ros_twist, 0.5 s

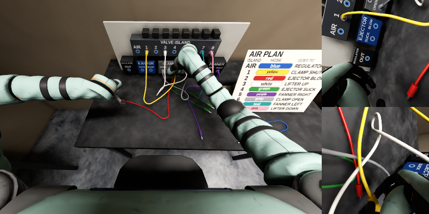R 639 -86 62, 49 -34 -80, 8 93 -35, 2, tips 16 28 90, 15 48 91, 5 38 52. L 474 229 94, 14 40 -91, -97 23 -5, 14, tips 14 -21 91, 14 -58 92, 5 -37 62. Base. Head 0 52. Camera 124 1 519, 52 0 -85, 0 -100 0

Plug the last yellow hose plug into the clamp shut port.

right_twist: {linear: {x: 0.004, y: 0.003, z: -0.020}, angular: {x: -0.03, y: 0.13, z: 0.02}}
right_gripper: {position: 0.000}
right_thumb: {thumb_x: -0.004, thumb_y: -0.020, thumb_z: 0.010}
right_index: {index_x: -0.004, index_y: 0.016, index_z: 0.012}
right_middle: {middle_x: 0.000, middle_y: 0.000, middle_z: 0.000}
left_twist: {linear: {x: 0.000, y: 0.001, z: -0.001}, angular: {x: 0.00, y: 0.00, z: 0.00}}
left_gripper: {position: 0.014}
left_thumb: {thumb_x: 0.000, thumb_y: 0.000, thumb_z: 0.000}
left_index: {index_x: 0.000, index_y: 0.000, index_z: 0.000}
left_middle: {middle_x: 0.000, middle_y: 0.000, middle_z: 0.000}
cmd_vel: {linear: {x: 0.000, y: 0.000}, angular: {z: 0.000}}
head: {pan: 0.00, tilt: 0.00}
